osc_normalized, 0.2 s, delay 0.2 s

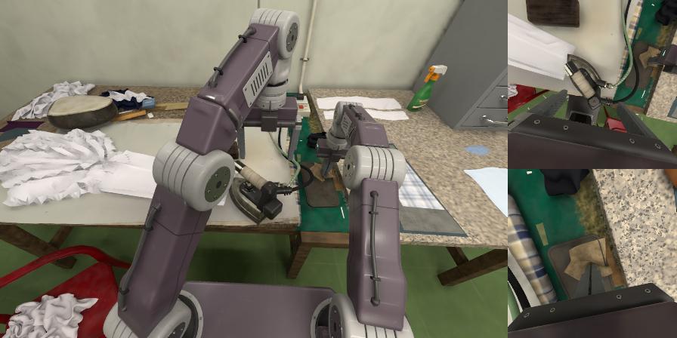R 563 -249 1, 3 0 -100, -8 -100 0, 2. L 407 -14 231, 0 0 -100, 0 -100 0, 110. Camera 23 2 585, 68 3 -73, 4 -100 0

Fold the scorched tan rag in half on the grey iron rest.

[-0.033, 0.001, -0.039, -0.001, 0.008, -0.005, 0.95, -0.002, 0.001, 0.000, 0.000, 0.000, 0.000, -1.00]
